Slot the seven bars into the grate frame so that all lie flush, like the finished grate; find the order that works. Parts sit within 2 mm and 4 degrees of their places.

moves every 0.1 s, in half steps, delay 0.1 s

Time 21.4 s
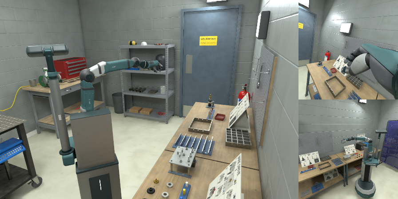C519 R517579648537573557588453502013t515533625i521561626m504561625e396569571

R571578453501516508500
R568580454500516510500
R567582455500514510500
R565584457501514508500
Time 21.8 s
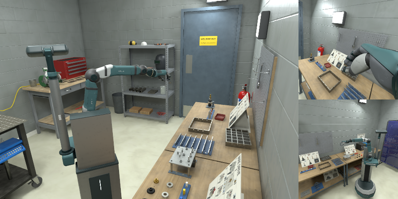C519 R532596639538575554591460492013t515533625i521561626m504561625e404570574

R561586459501514508500
R559586459502512511500
R557588461502512511500
R556592462503512510500
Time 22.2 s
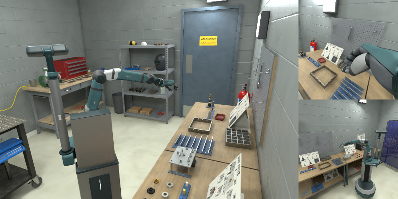C519 R545615631537578551593467482013t515533625i521561626m504561625e415572577

R555594464501512508500
R554594466502510511500
R553594467502510511500
R550596470503510510500
